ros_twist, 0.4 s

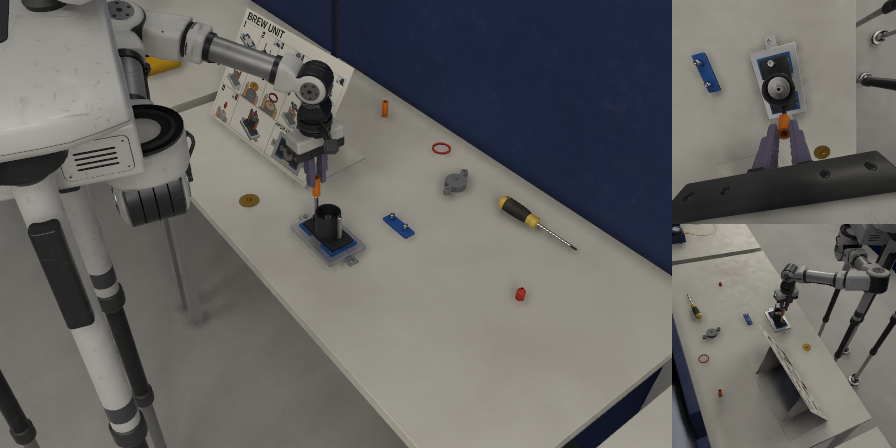R 568 200 141, 0 0 -100, -96 -29 0, 15. Base. Camera 244 -856 988, 25 71 -66, 94 -33 0

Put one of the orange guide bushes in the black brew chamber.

twist: {linear: {x: 0.000, y: 0.000, z: -0.012}, angular: {x: 0.00, y: 0.00, z: 0.00}}
gripper: {position: 0.000}
cmd_vel: {linear: {x: 0.000, y: 0.000}, angular: {z: 0.000}}
